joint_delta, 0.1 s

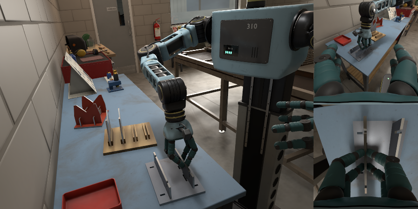R joints 73 13 -90 83 -105 73 -89, 470 47 60, 4 19 -98, 93 -36 -4, 0, tips 19 -8 129, 19 7 130, -19 7 131, -19 -7 131. L joints -31 41 37 122 123 -76 20, 366 266 234, 36 -90 -24, -93 -37 -2, 112, tips 19 66 131, 19 -66 131, -19 -66 131, -19 66 131. Torso joints 770. Base. Camera 821 435 477, -53 -75 -39, -79 60 -8

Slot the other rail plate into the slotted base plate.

R498497494499489495510500t501521488i499465473m499462469r499537470 B500500500
